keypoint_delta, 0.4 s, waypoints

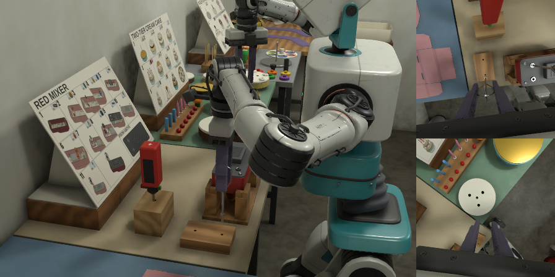R 126 501 1588, 0 100 0, 96 0 29, 30. L 42 557 999, -1 100 1, 23 0 97, 38. Base. Camera 1549, 1 41 91, 100 -1 0

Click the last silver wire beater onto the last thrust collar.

R500500500500500500500500500 L508410530494499463510499535
